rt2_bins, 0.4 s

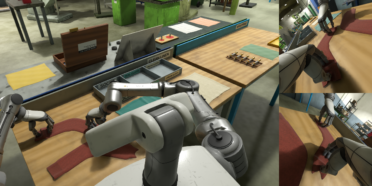R 633 25 17, 2 1 -100, 74 67 2, 34, tips 14 24 134, 25 75 135, 6 74 135, -11 74 131. L 732 270 17, 0 -1 -100, -13 99 -1, 35, tips 14 -22 134, 25 -73 135, 6 -74 135, -11 -74 131. Base. Camera -124 123 755, 74 -34 -58, -43 -90 -1

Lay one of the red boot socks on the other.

0 132 131 128 128 128 128 205 129 132 128 128 124 128 128 123 128 128 123 128 129 122 128 128 128 128 198 128 126 128 128 133 129 128 133 129 128 133 128 128 128 128
